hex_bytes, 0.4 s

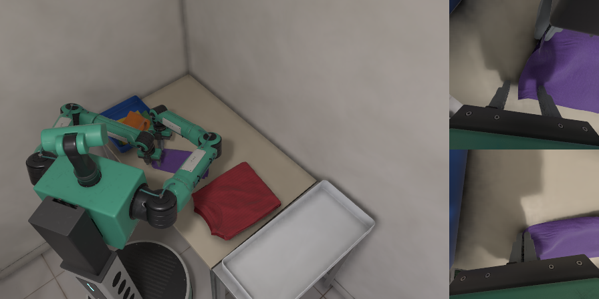R -334 1520 1197, -5 96 -27, 98 0 -20, 2. L -365 1528 1101, 2 99 10, 98 0 -20, 52. Base. Camera 1543, 0 79 61, 100 0 0

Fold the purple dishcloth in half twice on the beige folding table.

800800800800800800FE780381680080F7F97F4928800800800
